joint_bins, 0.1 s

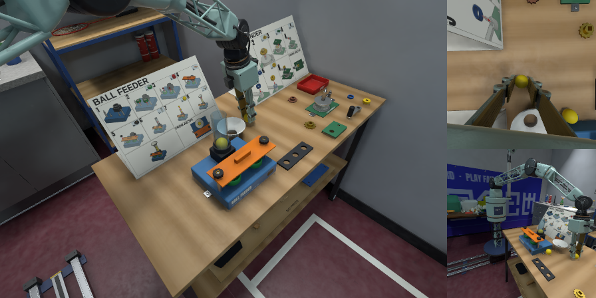R joints -16 76 48 -6 48 30, 1101 282 38, 17 -3 -99, -18 -98 0, 38. Torso joints 255. Base. Camera 525 -275 626, 44 57 -70, 74 -67 -8

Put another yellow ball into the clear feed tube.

128 125 131 128 128 128 44 128 128 128 128
